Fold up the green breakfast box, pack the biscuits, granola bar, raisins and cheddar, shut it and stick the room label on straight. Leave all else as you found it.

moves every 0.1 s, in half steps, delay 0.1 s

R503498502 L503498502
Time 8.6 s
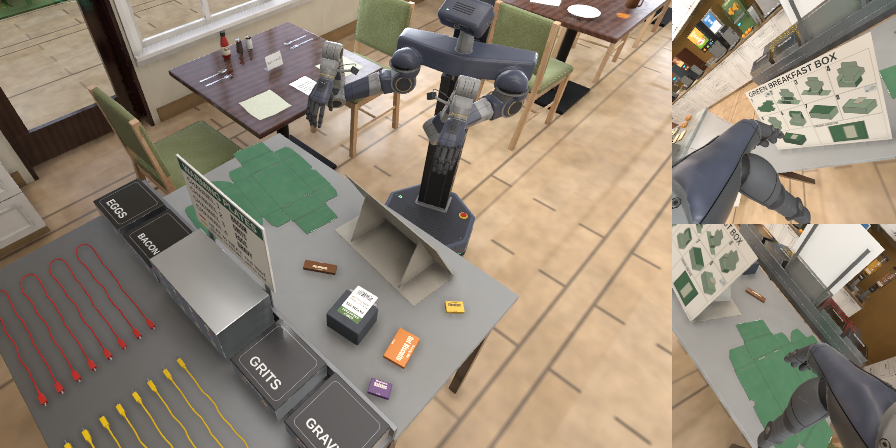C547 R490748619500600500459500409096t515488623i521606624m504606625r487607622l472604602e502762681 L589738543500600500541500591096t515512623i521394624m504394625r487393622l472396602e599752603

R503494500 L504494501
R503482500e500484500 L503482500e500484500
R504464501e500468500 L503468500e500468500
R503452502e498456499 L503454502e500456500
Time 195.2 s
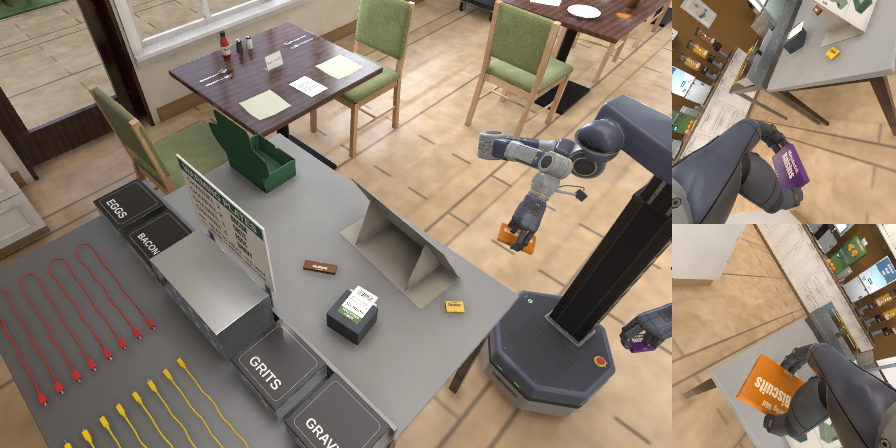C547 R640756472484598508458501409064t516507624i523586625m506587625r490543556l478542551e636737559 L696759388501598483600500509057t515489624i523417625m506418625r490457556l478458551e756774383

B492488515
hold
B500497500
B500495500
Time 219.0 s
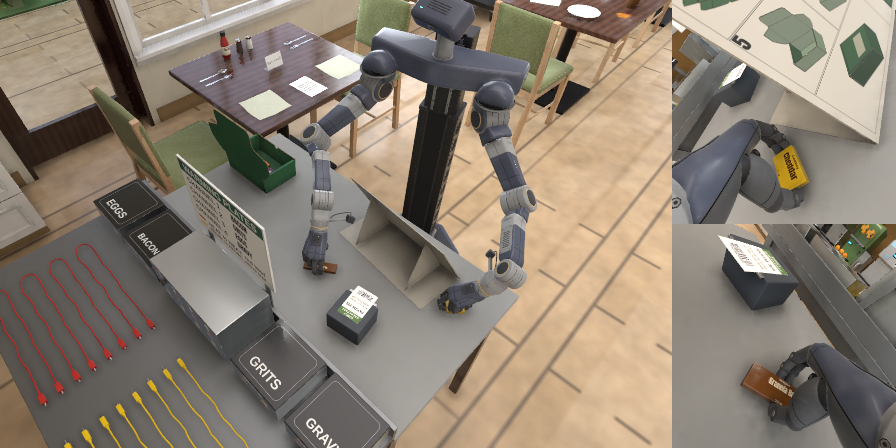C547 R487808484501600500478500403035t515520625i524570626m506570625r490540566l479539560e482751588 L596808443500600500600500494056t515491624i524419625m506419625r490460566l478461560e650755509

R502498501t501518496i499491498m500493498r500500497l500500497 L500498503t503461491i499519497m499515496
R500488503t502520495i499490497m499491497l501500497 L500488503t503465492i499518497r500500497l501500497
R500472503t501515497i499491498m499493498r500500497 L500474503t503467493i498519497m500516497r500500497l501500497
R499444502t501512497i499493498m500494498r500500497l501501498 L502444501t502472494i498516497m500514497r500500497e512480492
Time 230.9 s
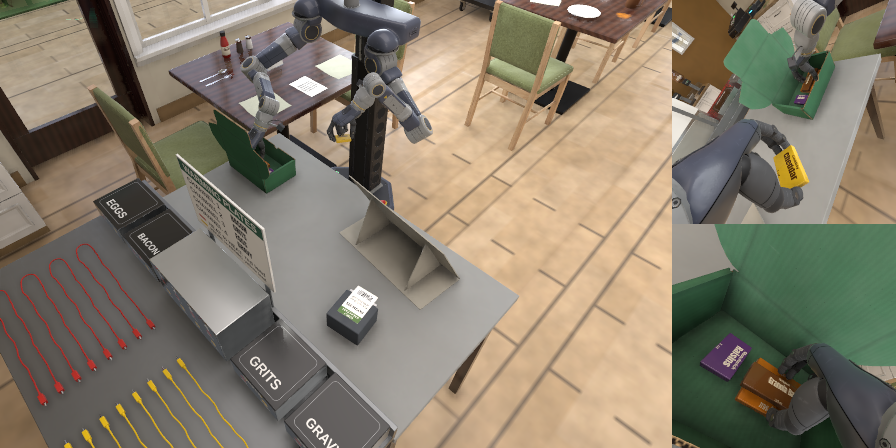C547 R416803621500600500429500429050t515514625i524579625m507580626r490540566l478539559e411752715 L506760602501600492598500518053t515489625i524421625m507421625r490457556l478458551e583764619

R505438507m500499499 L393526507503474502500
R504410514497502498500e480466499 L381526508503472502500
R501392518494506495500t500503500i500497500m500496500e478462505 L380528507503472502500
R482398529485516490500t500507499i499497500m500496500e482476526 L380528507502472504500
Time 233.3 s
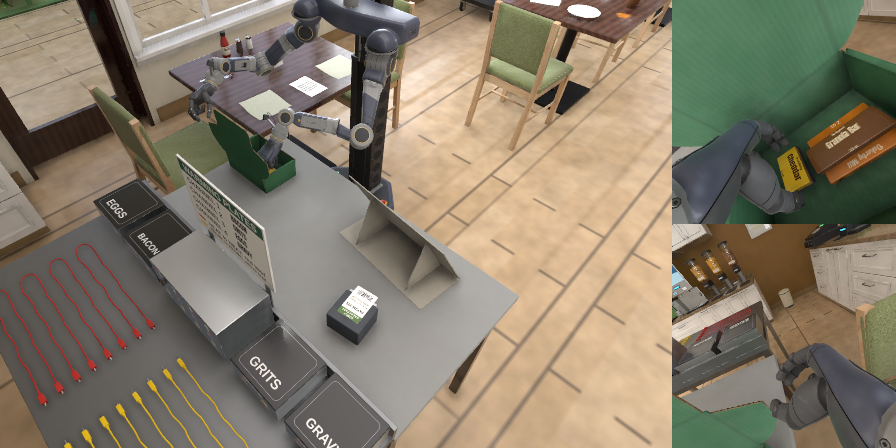C547 R367759636526554420404508475026t515526624i523568625m506568625r490540566l479539560e416762746 L431800604500600500572500570066t515495625i524413625m507413625r490458559l479460553e526764608

L519392502503494505500t500497500i500503500m500504500r500501506l501500504e490468477
L529400482512484514500t500488500i500512500m500512500e511482483
L538418461520474526500e535504492
L545438449522466533500t500491500i499505500m500505500l500500501e550522501
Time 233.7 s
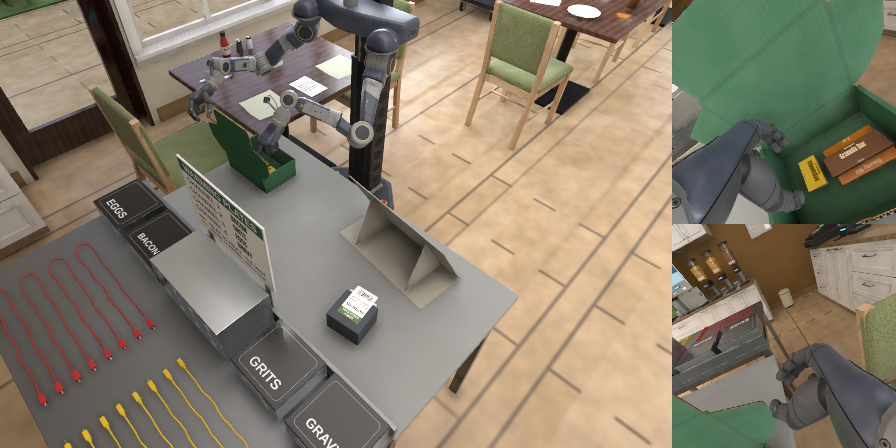C547 R367759636526554420404508475027t515526624i523568625m506568625r490540566l479539560e416762746 L434779603494600503567501574058t515491625i524417626m507417626r490460566l479461559e526759604

L547450448524464534500t500497500i499502500m500502500e551528510
L545456449524466534500t500501500i500502500m500502500e548530517
L544458451524466534500t500494499i500506499m500505499r500500499l500500499e542528521
L543458450522466533500t500498500i500501500m500502500r500500499l501500500
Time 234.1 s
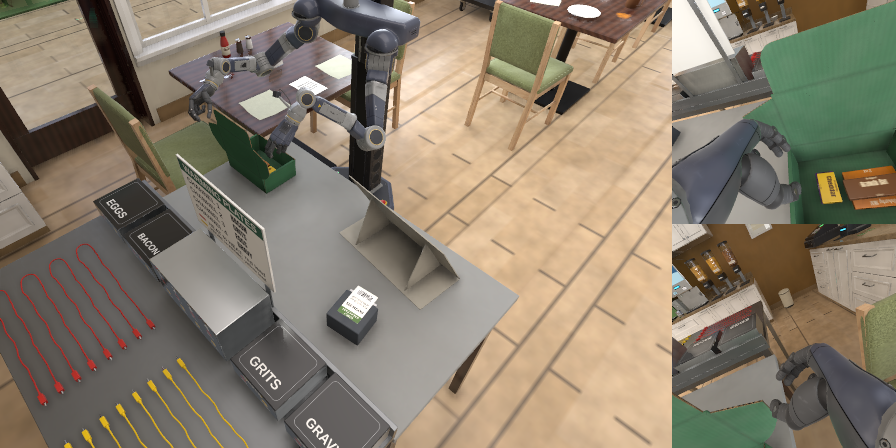C547 R367759636526554420404508475027t515526624i523568625m506568625r490540566l479539560e416763746 L443767593467593516546501589043t515483625i523424626m507424626r490460566l479461559e537765606

L540460447521466535500t500498500i500503500m500503500r499500500
L529470431523472539500t500496500i500504500m500505500r500500501l500500501
L513480413522482540500i500505500
L496494405516494538500t500495500
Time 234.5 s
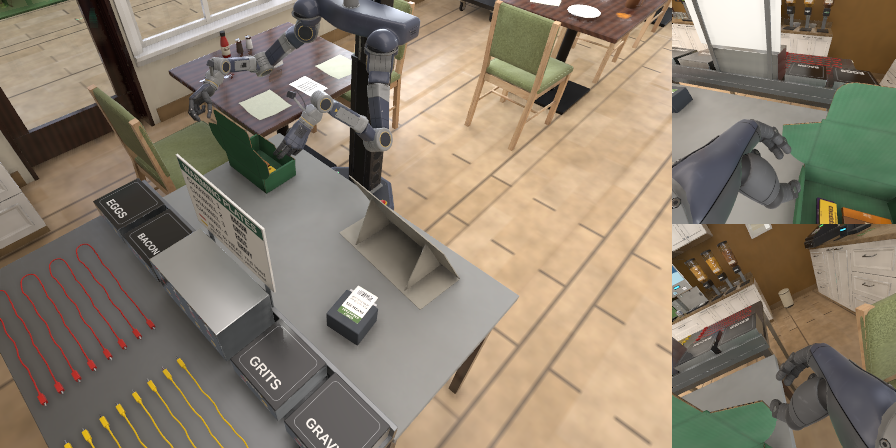C547 R367759636526554420404508475027t515526624i523568625m506568625r490540566l479539560e416762746 L449758578436574520522494597033t515478624i524430625m507430625r490460566l479461560e545771612

L485506409509502533500i500501500r500500499e508500499
L483510425506504525500t500491498i500505499m500505499r500500498l501500498
L485506442503504518500t500498500i500501500m500501500r500500499l501500500
L491504470501502511500t499501500m500499500r500500501
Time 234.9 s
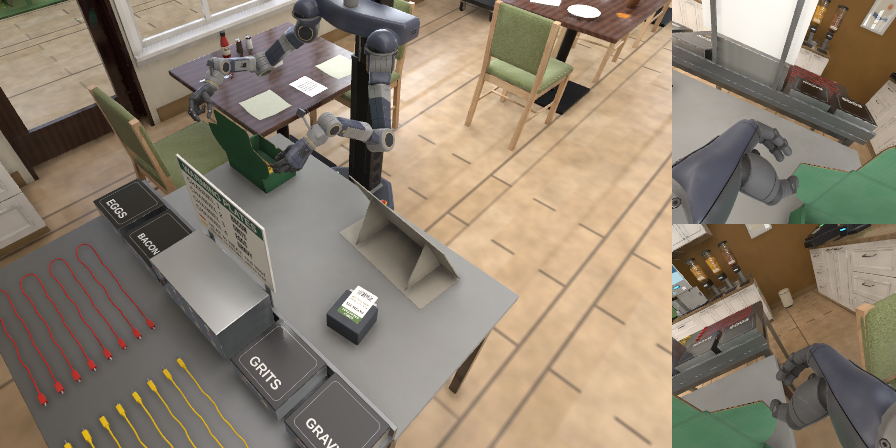C547 R367759635526554420404508475027t515526624i523568625m506568625r490540566l479539560e416763746 L446758561422558525524491597025t516473624i524433625m507433625r490460566l479461559e546771612

Lr500500501l500500501
Li500499500
L500498503
hold
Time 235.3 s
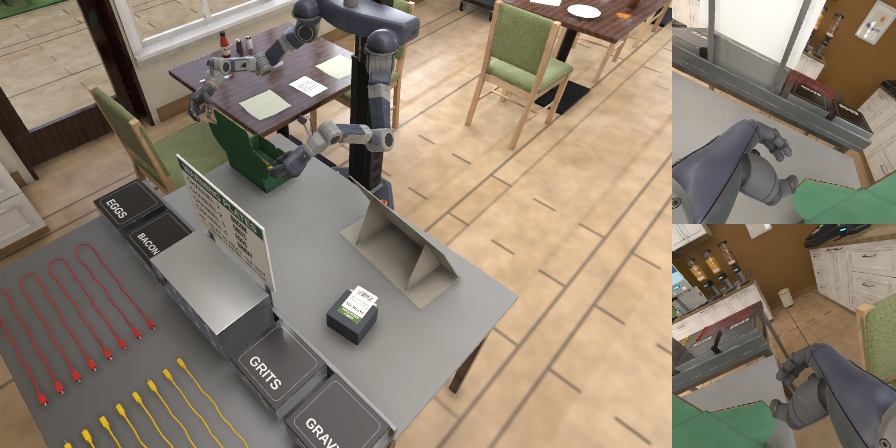C547 R367759636526554420404508475027t515526624i523568625m506568625r490540566l479539560e416763746 L445759557420554526526492596026t515474624i524433625m507432625r490460566l479461560e546771612

hold
R518514481500496500500 L486516524500504500500
R536526462500490500500 L471530549502506501500
R541530458500486500500 L466532549502510501500
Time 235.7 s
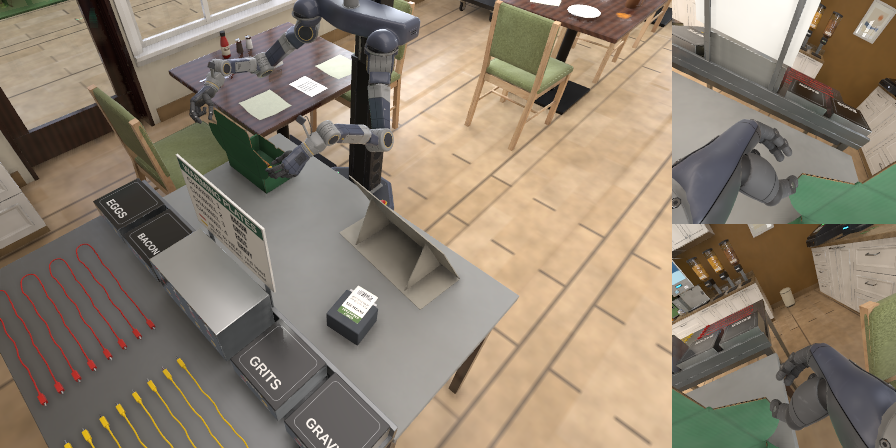C547 R370761633528554420404509472027t515526624i523568625m506568625r490540566l479539560e416763745 L443761560420554528528491596027t515474624i524432625m507432625r490460566l479461560e545772612

R536526467500488500500t500503500i500496500m500496500 L470526538500512500500t500496500i500503500m500503500
R526518480500492500500t500504500i500495500m500495500 L481516523i500504500m500504500
R515508491i500495500m500495500 L492508514t500496500i500504500m500504500
R507500498t500503500i500495500m500495500 Lt500496500i500504500m500504500
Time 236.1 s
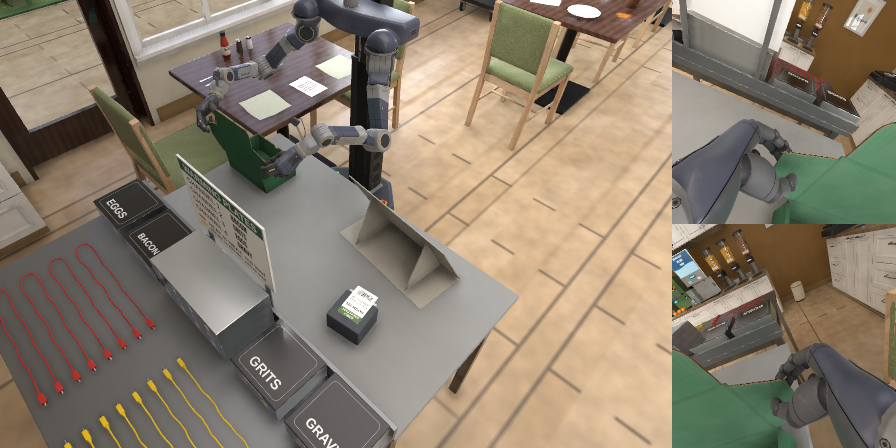C547 R376766626534554423407509465020t515529624i523564625m506564625r490540566l479539560e417765742 L437766567422554532533491594020t515471624i524435625m507435625r490460566l479461560e543774616

R506498499t500503500i500495500m500495500 L499498504i500504500m500504500
Ri500495500m500495500 Lt500497500i500504500m500504500
R503500500500502500500t500503500i500495500m500495500 Lt500497500i500505500m500505500
R508498506500508500500t500503500i500495500m500495500e502502504 L507500508500492500500t500497500i500505500m500505500
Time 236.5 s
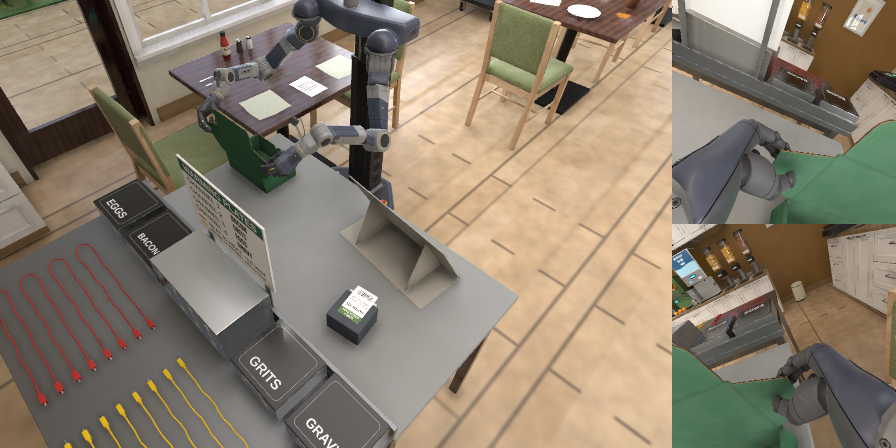C547 R377766626534554423407509465011t515532624i523558626m506558625r490540566l479539560e417765741 L437766568422554532533491594012t515467624i524440625m507439625r490460566l479461560e543774616

R516496512502516501500t500504500i500494500m500495500 L513498516500484500500t500496500i500505500m499500500
R526496516503526502500i500495500m500495500 L517496527498474499500t500496500i500505500m500499500
R536496516503536502500m500500499 L517496536497464498500t500496500i500505500
R546496513503542502500t501507498i499497498m500496497r500500499l500500499 L512496546497456498500t500496500i500504500
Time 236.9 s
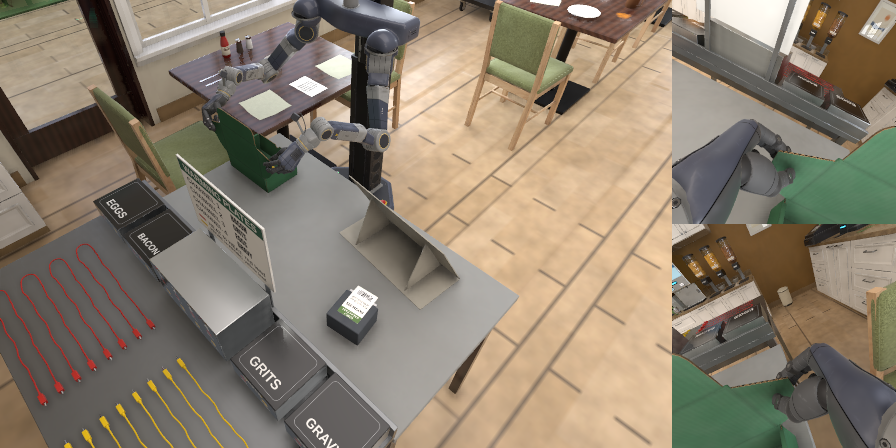C547 R381766629518556419402508484004t515534624i524552626m506554626r490540566l479539560e423771741 L439766572418555517515492599004t515462624i524446626m506440626r490460566l479461560e543779624

R552494508502544504500t502515495i498493497m499492496r500500497l500500497 L507496552497454498500t501498499i499502499m500502499e482518539
R555494495502542504500t503519493i498491496m499487494l501500497 L498496554497458498500t502490496i498506497m499506497r500500498l500500498
R555494485503538502500m499486493r500500497 L488496554497464498500t504483493i497509496m499509496r500500497
R551496477502528501500t505515494i498491496m499485492r500500497l501501498 L476498553497474498500t503483493i497511495m499510495l501500497
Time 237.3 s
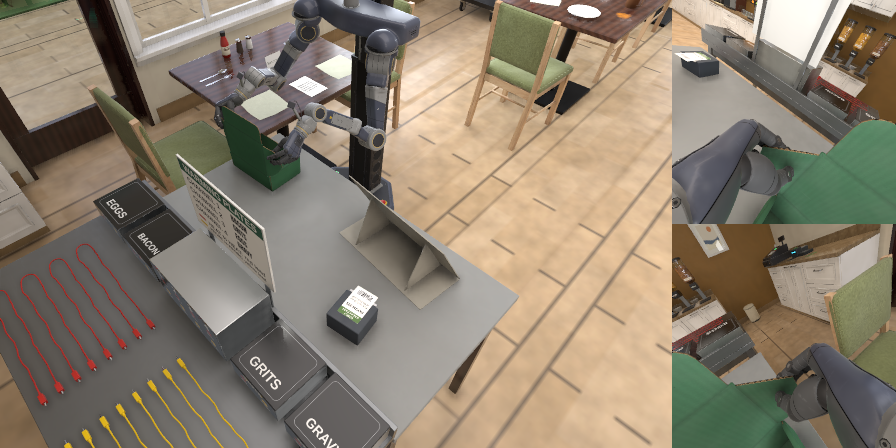C547 R389765630493557418401506512000t513541622i524551625m507555626r490540563l479539557e430776736 L441765580418556491485494599000t514459623i524447625m506441625r490460565l479461559e540782630

R548498472499516502500t503511496i497491496m498490495r500500498l500500498e496494456 L471498549498484499500t502488496i498509497m500508497
R543498478t498506498i498495498m498498499r500500501l500499500 L476498543t501497499i500503499m500502499r500500501l500500501
R549498480500494500500t496503499i499497499m499502501l500499501 L477498545502506501500t500502500i501500500m500499500
R547500479501488498500t496501499i499495498m500501500 L478498541t499505501i499501499m499499499
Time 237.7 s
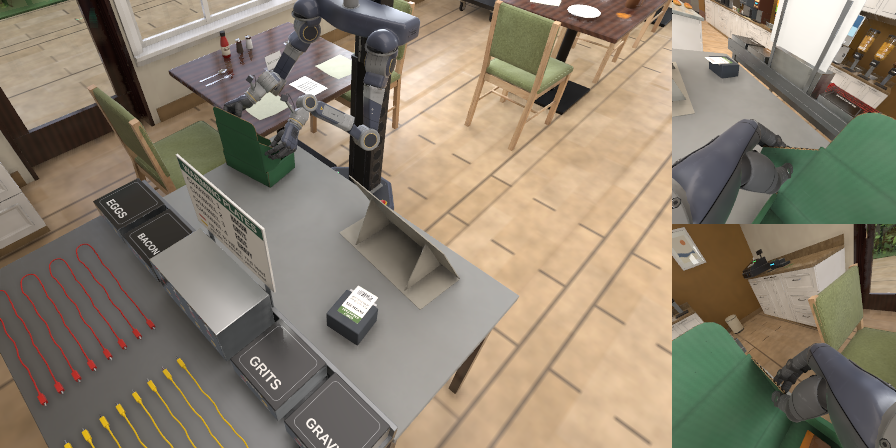C547 R395764627481557420404504526008t517536624i525561628m507557627r490540562l479539556e430776728 L438765587420557481474495596000t515456622i525443627m507438626r491460564l479461558e534782630

R537500479500486497500t496504498i498488497 L479500532500510500500t499503501i498505499m499503499
R528500481498486499500t496505498i498486497m499497498 L480502525500510500500t500503500i498506498m500504498
R511500496500490500500t499499499i499496497m500503499 L494502511500508500500t500505500i499500498m500499499
R500500510501488498500t501486501i500514499m500513499r500500502l500500501 L510500500500510500500t500515501i500486499m500488500
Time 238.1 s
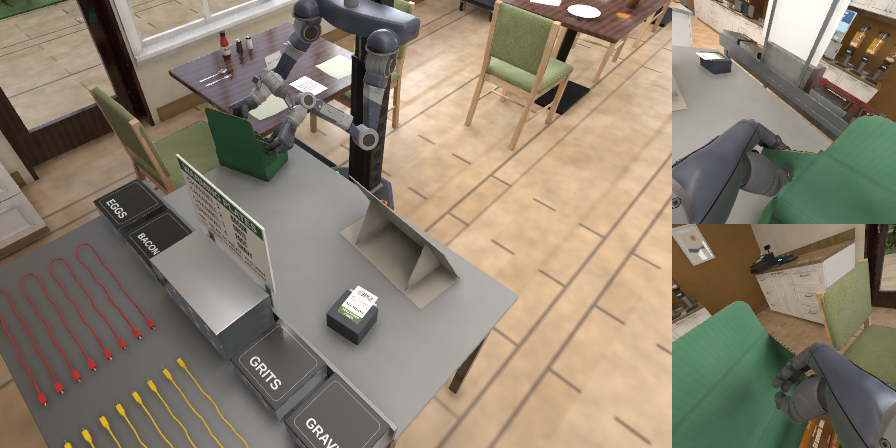C547 R401764624486557419402505520003t513538623i524554626m507557626r490540563l479539556e431776726 L434765592419557486479494598003t514461623i524445626m506439625r490459565l479461558e532782631

R493500522498486499500t501493501i500508500m499505500l500500502 L522498495502514501500t500507501i500489499m500496500r500500501l500500501
R484498526498484499500t501487501i500513500m499509500 L527496486500516503500t500511501i500487500m500492500
R479498524498480499500t501494501i500505500m499503500r500500502l500500502e500500541 L523498477500518503500t501506500i500496500m500497500
R468500521498476499500t501486501i500512500m500512500e492494545 L519500469502524501500t501513500i500490500m500488500
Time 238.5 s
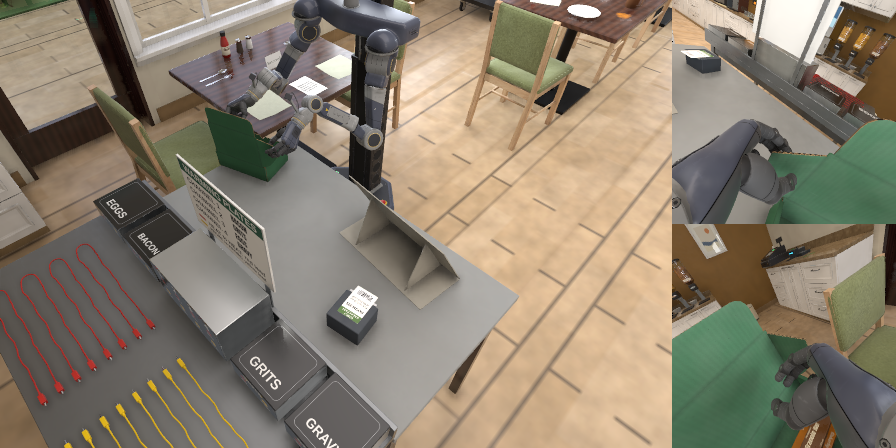C547 R399764628496557418401506509026t514525624i524567625m506567625r490540565l479539558e432778732 L438764590417556495489494599027t514473624i524430625m506430625r490459566l478461559e537783633

R462502519498470499500t501495500i500504500m500504500 L520502462502530501500t500505500i500498500m500496500
R462502529498462496500t500489500i500510500m500510500 L530500460503538502500t500511500i500491500m500490500
R462498541498456496500t500498500i500503500m500502500 L542498460503544502500t500502500i500498500m500500501e541490474
R454498555497454498500t500501500e485482552 L555498454502546504500m500502500e544484464
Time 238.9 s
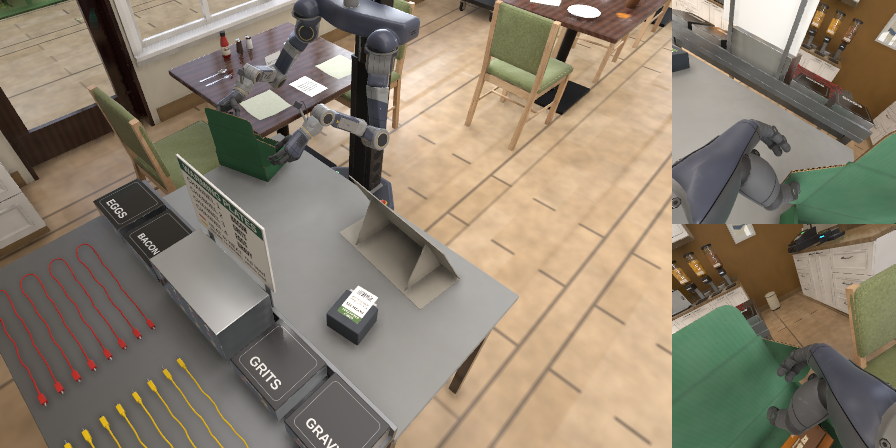C547 R392765633518556419402508484047t515514624i524577625m506577626r490540566l478539559e430776742 L443765583418555516514492599047t515484624i524423625m506420625r490459566l478461559e543783632

R445498559497452498500t500507500i499497500m500496500e489486527 L558498446503548505500t500495500i500503500m500504499e537476453
R433500533495450496500t500507500i500495500m500495500e459468500 L535502433505550504500t500495500i500504500m500506499
R423504500495450496500i500495500m500495500 L503504423505550504500t500496500i500504500m500505500
R435504469491456493500t500504500i500496500m500496500 L470506435507544511500t500497500i500504500
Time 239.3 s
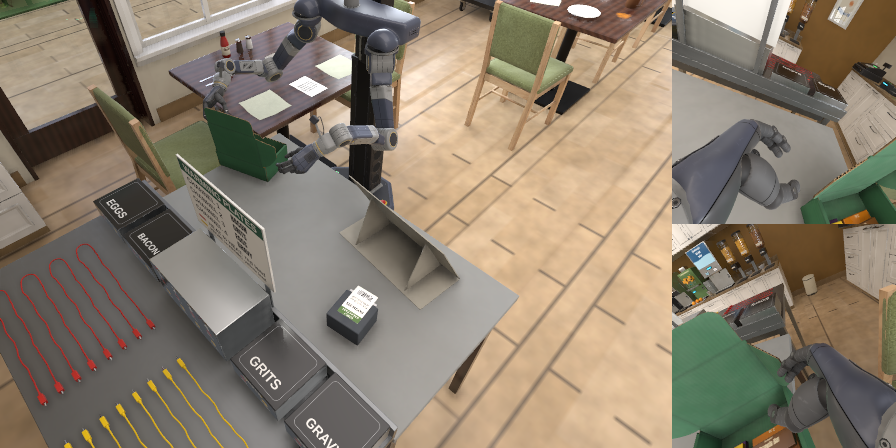C547 R380765642547553429414510451037t515521624i524573625m506573626r490540566l478539559e425771749 L453765571428552546548490587038t515480624i524426625m506426625r490459566l478461559e551778621

R462504452483464486500t500504499i500499500m500497499 L451504461512536517500t500501500i500500501m500499500
R486504463486478489500t501512497i499496499m500494498r500500498l501501498 L463502486510522513500t500494499i500503500m500503499r500500499l501500499
R498500486492492497500t502517496i499493498m500492497r500500497 L486498499t500501500i500501500m500501500r499500500l501500500
Rt501512497i499494499m500494498l501501497 Lt500493499i500504499m500504499r500500499l500500499
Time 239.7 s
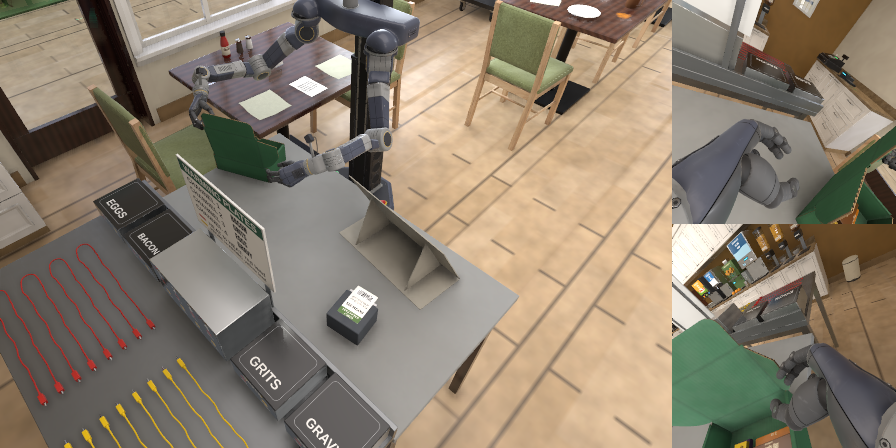C547 R372766634566543438428510431023t515529623i523568624m506567624r490540565l479539558e414761737 L445766563436542564567490573032t515476624i524429625m506429625r490459566l479461559e544767607

Rt499491503i501503502m500505502r500500502l500500502 L503498505499500502500t500501501i500501500m500500501r500500501l500500501
Ri501505502r500500502l500500502 Lt500496500i500502500m500501500r500501500l500500501
Rt499489503i501505501 Lt500502501i500500501m500500501
Rt500496500i500503500l500500501
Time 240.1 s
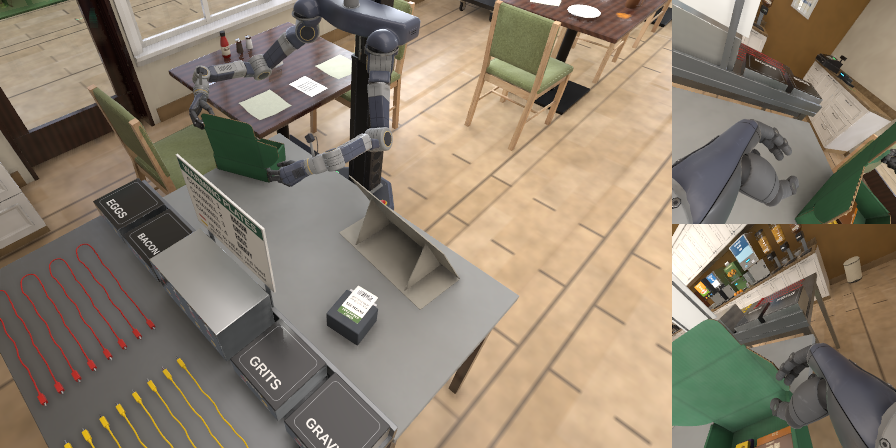C547 R373766634565542437428510431029t515525625i524568625m506570625r491540566l479540559e414761737 L445766563436542564568491573028t515474624i524431625m506430625r490460566l479461560e543767607

Ri500503500 Li500499500
R503498502 Lr500499500
R505498504
hold
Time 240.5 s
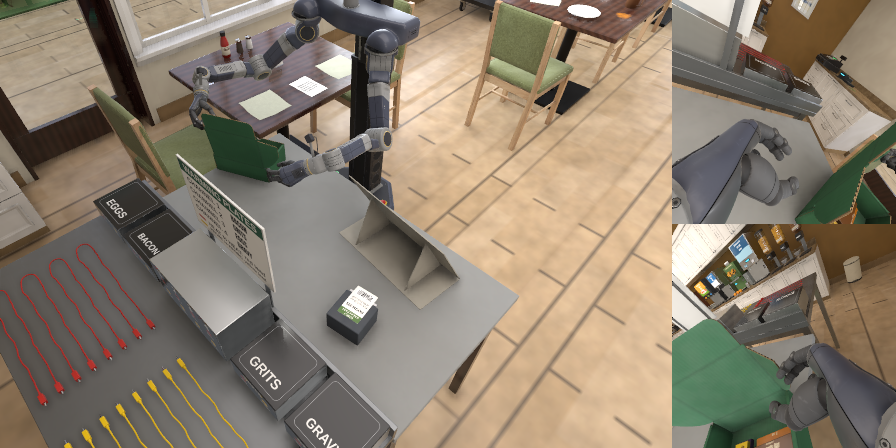C547 R373766635565542437428510432031t515524624i524571625m506570625r491540566l479539560e414761737 L445766564436542564567491573030t515476625i524430625m506430626r490460566l479461560e543767607

Ri500499500
hold
hold
hold
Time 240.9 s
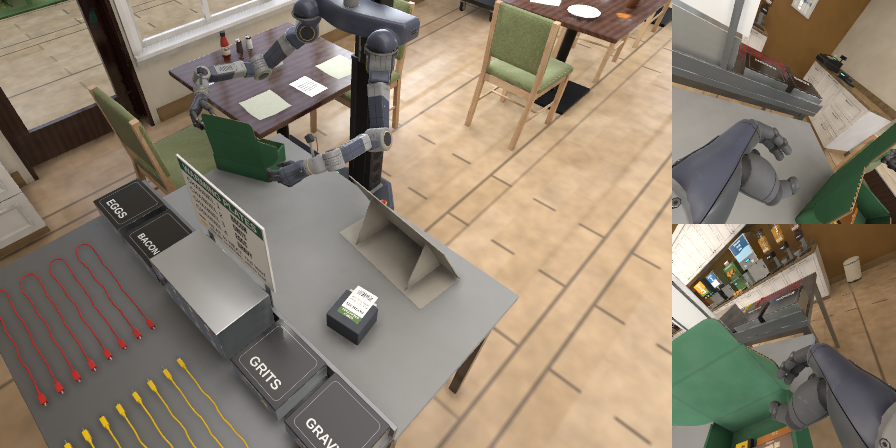C547 R373766635565542437428510432031t515524624i524570625m506570625r491540566l479539560e414762737 L445766563436542564567491573031t515476625i524430625m506430626r490460566l479461560e543767607

Rm500499500 L502498504500498500500t500499500i500501500m500501500
R497498510t500503500i500499500m500498500 L507496508501490498500t500496499m500502499
R491498521t501509498i500496499m500495498r499501499l500500498 L512494514500480497500t500492498i500504499m500504498r500500498l500500498
R486496530502504501500t500503500i500499500m500498500r499500500l500499500 L518492525497468495500t500498500i500501500m500501500r500501500l500500499
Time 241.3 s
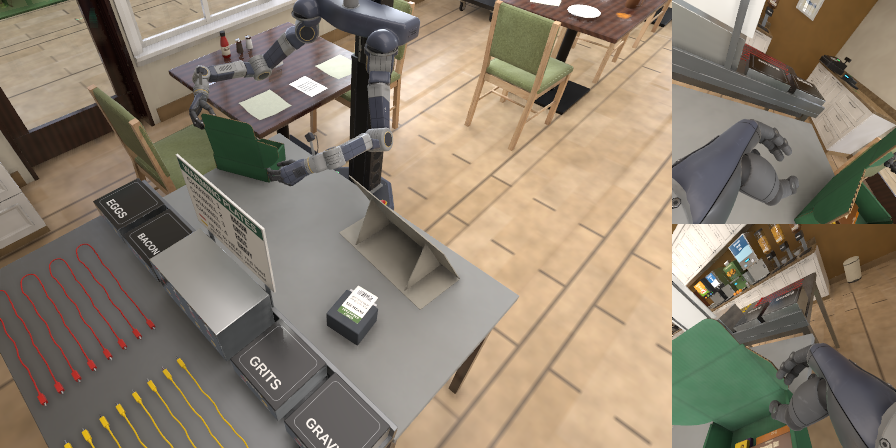C547 R372766636565543437428510432028t515525624i524569625m506569625r491540566l479539560e414762737 L446766564433543561563490577027t515474624i524431625m506432625r490460566l479461560e544768609

R485492532503508502500t500508498i500496499m500496498r500500499l500500499 L522490533498460493500t500496500i500502500m500502500r500500499l500500499
R488490516506516505500t499496501i500500501m500502501r500500501l500500501 L524488534498454493500t500504501i500499500m500499501r500500501l500500501
R492488494508524506500 L525488536498452493500
R495488483508526506500e502500514 L524488537498452493500
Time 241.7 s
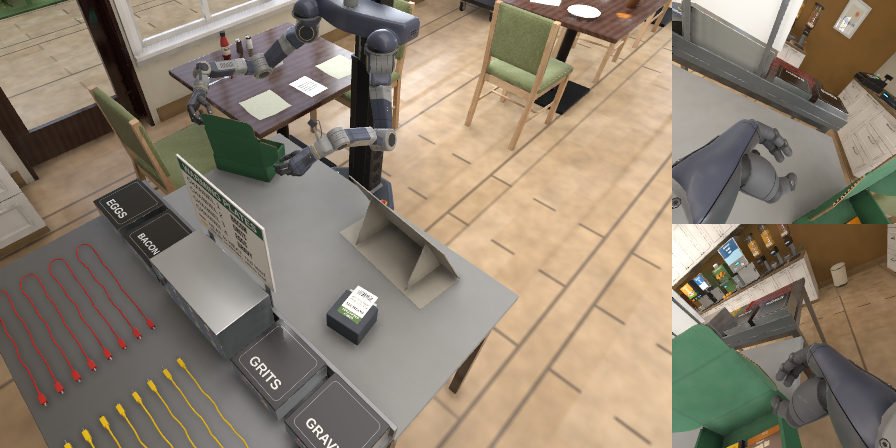C547 R369765640558546433422510439022t515529623i524567625m506566625r490540565l478539559e414762741 L450764570420548537536489593024t515472624i524432625m506433625r490460565l478461559e550777620

R495486483507526508500 L523488539498450493500
R496486486507524508500 L521488537498452493500
R497488488507522508500 L520490536498454493500
R500490487506518505500 L510492539498460493500
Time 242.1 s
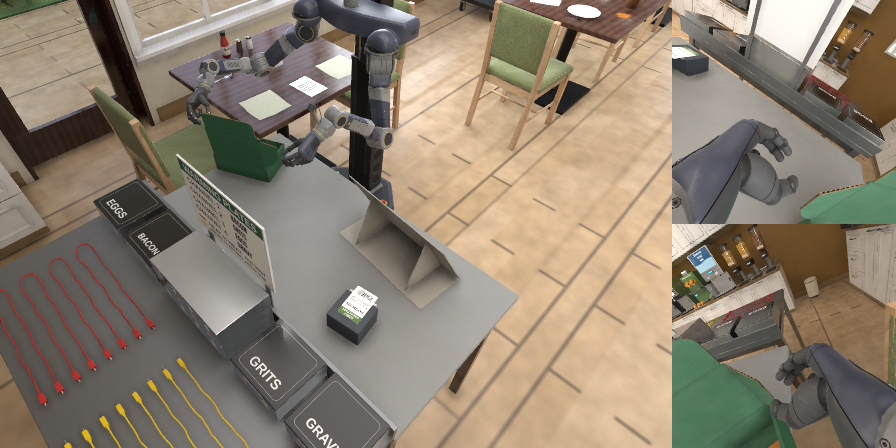C547 R367762636542553426411509455027t514526624i524567626m506568625r490540566l478539560e415762743 L455761576415552505500490599027t515474624i524432625m506432625r490460566l478461560e548784633

R502492488505516504500 L500494541499468494500
R500494490505512504500 L489498540501482496500
R501494493503510502500 L483500535500494497500e492496491
L488500521
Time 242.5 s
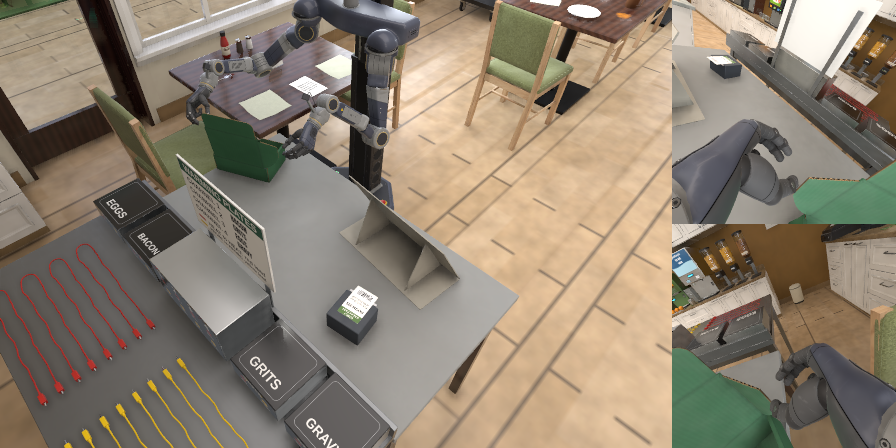C547 R366761633532557424406507466027t514526624i524567626m506568625r490540566l478539560e414761743 L453760585417554488480491597027t515474624i524432625m506432625r490460566l478461560e544785637

hold
hold
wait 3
R502498501 L501500498
hold
